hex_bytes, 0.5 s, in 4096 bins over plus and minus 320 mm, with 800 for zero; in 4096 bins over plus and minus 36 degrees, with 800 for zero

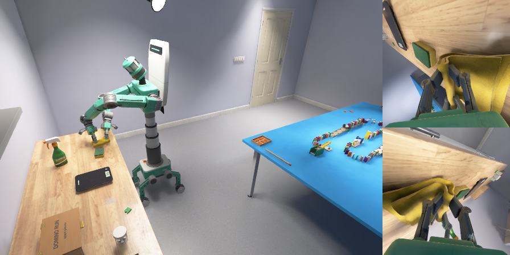R -720 895 1515, 8 64 -76, 47 -70 -54, 8. L -785 897 1460, 44 72 -54, -47 69 55, 8. Base. Camera 1103, 0 46 89, 100 0 0

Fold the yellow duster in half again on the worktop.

80180380A800800800F6A7FF7FC808800800800F6B800800800
